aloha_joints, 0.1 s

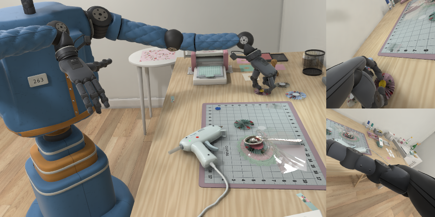R joints 112 14 -91 120 -115 96 -76, 463 14 935, 0 0 -100, 100 0 0, 96, tips 124 1 32, 32 128 111, 6 124 121, -21 133 108. L joints 55 56 -13 39 66 -59 -31, 581 703 766, 0 0 -100, -99 -14 0, 7, tips 17 -29 108, 25 -61 109, 6 -44 67, -13 -42 59. Torso joints 240. Camera 1281 -289 1316, -73 51 -46, 60 79 -9
[0.960, 0.986, -0.219, 0.685, 1.149, -1.037, -0.544, 0.07, 0.017, -0.029, 0.108, 0.025, -0.061, 0.109, 0.006, -0.044, 0.067, -0.013, -0.042, 0.059, 1.958, 0.243, -1.586, 2.086, -2.012, 1.675, -1.320, 1.00, 0.124, 0.001, 0.032, 0.032, 0.128, 0.111, 0.006, 0.124, 0.121, -0.021, 0.133, 0.108, 0.240]

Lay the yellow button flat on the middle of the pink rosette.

[0.960, 0.986, -0.220, 0.686, 1.148, -1.037, -0.543, 0.04, 0.018, -0.031, 0.106, 0.025, -0.057, 0.107, 0.006, -0.044, 0.068, -0.013, -0.042, 0.059, 1.958, 0.243, -1.586, 2.086, -2.012, 1.675, -1.320, 1.00, 0.124, 0.000, 0.032, 0.032, 0.128, 0.111, 0.006, 0.123, 0.122, -0.020, 0.133, 0.108, 0.240]
